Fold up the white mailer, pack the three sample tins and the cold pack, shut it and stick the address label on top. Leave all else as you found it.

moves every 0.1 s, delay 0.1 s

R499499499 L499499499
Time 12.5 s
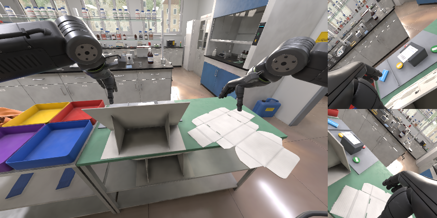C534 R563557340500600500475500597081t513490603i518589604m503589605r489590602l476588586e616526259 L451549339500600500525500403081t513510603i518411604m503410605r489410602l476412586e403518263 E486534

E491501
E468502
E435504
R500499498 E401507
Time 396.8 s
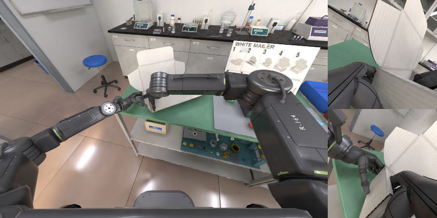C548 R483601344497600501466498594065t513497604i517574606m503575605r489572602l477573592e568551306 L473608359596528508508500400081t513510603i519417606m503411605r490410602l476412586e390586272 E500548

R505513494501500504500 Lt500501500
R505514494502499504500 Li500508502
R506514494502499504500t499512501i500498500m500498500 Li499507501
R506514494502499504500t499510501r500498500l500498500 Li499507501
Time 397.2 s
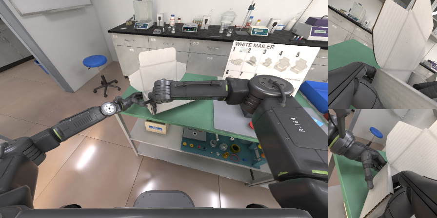C548 R485605343493600503466495594061t514501604i517574606m503575605r489572602l477573592e570554306 L474608359596528508508500400081t512511603i518418606m503411605r490410602l476412586e390585272 E500548

R506514495502499504500t499507500i500499500m500499500
R505513495502499504500t500504500i500501500 Li500506501
R504513495t500499500i500503500m500502500r500504500l500501500
R504512496501500503500t500497500i500504500m500503500r500507500l500506499 Li500505501
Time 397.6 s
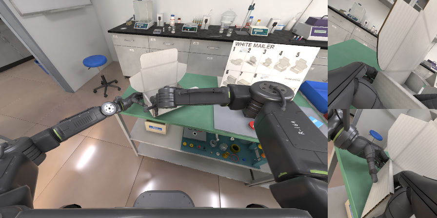C548 R486610341488599505465491593057t513504605i517574606m503573605r489571602l477572592e574559304 L474607359596528508508500400081t513511603i517422606m503411605r490410602l476412586e390585272 E500548

R500498499500500500500m500503500 Li500504501
R499494500 Li500496500
Rl500502500 Li500490498
Li500488497
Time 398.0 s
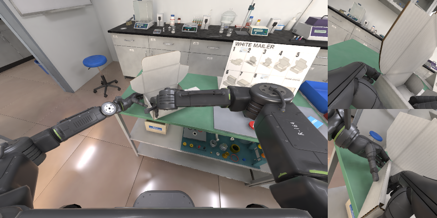C548 R486610341488599505465491593062t513502605i517576606m503576605r489577602l477577591e574559304 L474607359596528508508500400081t513511603i517422607m503411605r490410602l476412586e390586272 E500548

hold
Rt500501500 Li500495499
R502499499
R504498497500499500500
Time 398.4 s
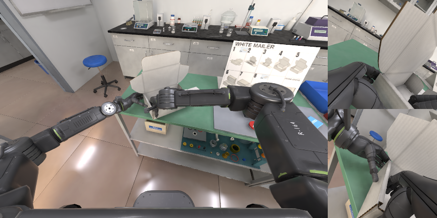C548 R486610341488599505465491593062t513502605i517576606m503576605r489577602l477577591e574559304 L474607359596528508508500400081t513511603i518411604m503411605r490410602l476412586e390586272 E500548

R507496494500499499500
R510491492500498498500
R510487492500498497500
R507481493501499497500
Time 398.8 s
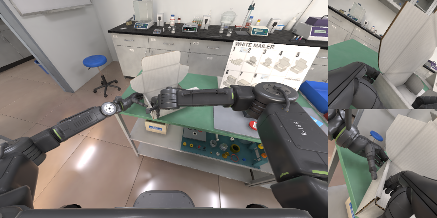C548 R488608339490599505463492593062t513502605i517576606m503576605r489577602l477577591e577557304 L474607359596528508508500400081t513511603i517412605m503411605r490410602l476412586e390586272 E500548

R503478495501500497500
R501476496501500497500e496482501
R499476498500500496500
R497478501498501496500e490474502
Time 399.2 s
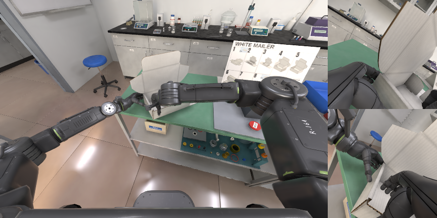C548 R489600338494600506463492592062t513502605i517576606m503576605r489577602l477577591e576552304 L474607359596528508508500400081t513511603i517412605m503411605r490410602l476412586e390585272 E500548

R493480504497501496500e484472503
R489485508496500496500
R485489511496500496500
R484494514
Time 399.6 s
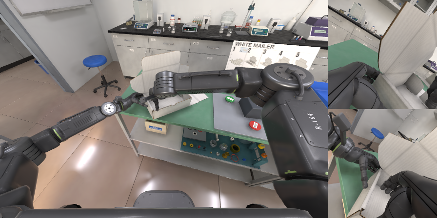C548 R486595341499600502463498593062t513502605i517576606m503576605r489577602l477577591e571544305 L474607359596528508508500400081t513511603i517412605m503411605r490410602l476412586e390586272 E500548

R484496516498500499500
R485500517
R487503516500500500500
R490505514
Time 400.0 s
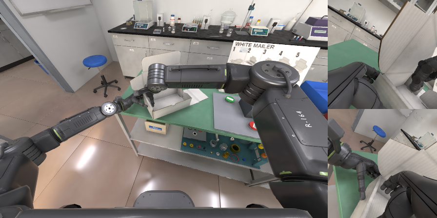C548 R481595346500600499463501593062t513502605i517576606m503576605r489577602l477577591e564545306 L474608359596528508508500400081t513511603i517412605m503411605r490410602l476412586e390586272 E500548

R494505511
hold
hold
hold
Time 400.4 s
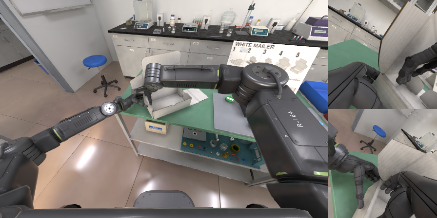C548 R479596349500600500463500593062t513502605i517576606m503576605r489577602l477577591e561546307 L474607359596528508508500400081t513511603i517412605m503411605r490410602l476412586e390586272 E500548

L501499499
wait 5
R501498499
hold
hold
hold
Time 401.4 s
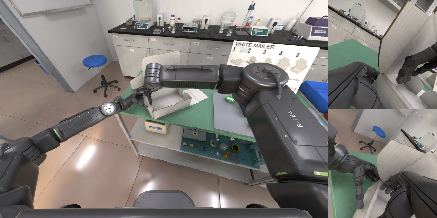C548 R479596349500600500463500593062t513502605i517576606m503576605r489577602l477577591e561546307 L474608359596528508508500400081t513511603i517412605m503411605r490410602l476412586e390586272 E500548

hold
R501501499
R500503499
R500505499
R499505499
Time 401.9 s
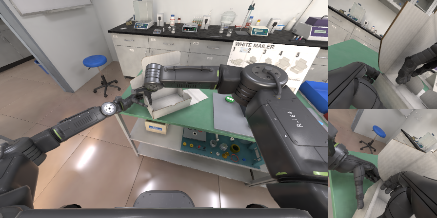C548 R479597349500600500463500593062t513502605i517576606m503576605r489577602l477577591e561546307 L474608359596528508508500400081t513511603i517412605m503411605r490410602l476412586e390586272 E500548

R500504499
R500504498
R501504498e499500500
R501504498
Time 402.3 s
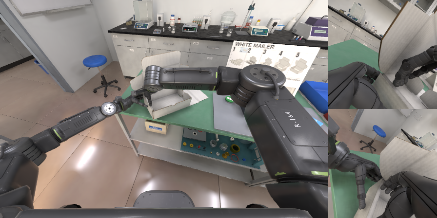C548 R479598349500600500463500593062t513502605i517576606m503576605r489577602l477577591e561547307 L474608359596528508508500400081t513511603i517412605m503411605r490410602l476412586e390586272 E500548

R501504498
R501499499i501500500
hold
Rt500499500i501499500
hold
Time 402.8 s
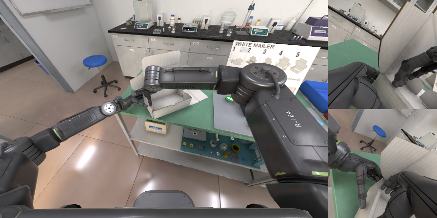C548 R478598349500600500463500593061t513503605i518577606m503576605r489577602l477577591e561546307 L474607359596528508508500400081t513511603i517412605m503411605r490410602l476412586e390585272 E500548

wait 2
R501500499
R501502499
R501505499
R501508499
R501509499
R502510499
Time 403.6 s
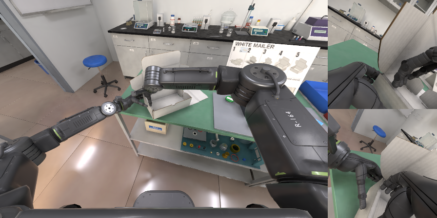C548 R478598349500600500463500593062t512502605i518576605m503576605r489577602l477577591e560547307 L474607359596528508508500400081t513511603i517412605m503411605r490410602l476412586e390586273 E500548

R502510499
R502510499
Rt501500500
R501511499
